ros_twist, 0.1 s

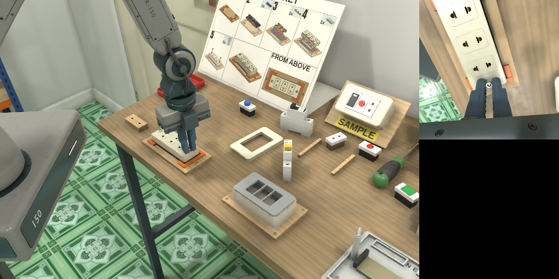R 410 205 47, 1 0 -100, 85 52 1, 8. Camera 551 -529 636, -10 79 -61, 99 6 -9

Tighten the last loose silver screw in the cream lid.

twist: {linear: {x: -0.003, y: -0.002, z: -0.006}, angular: {x: 0.02, y: -0.01, z: -2.27}}
gripper: {position: 0.000}
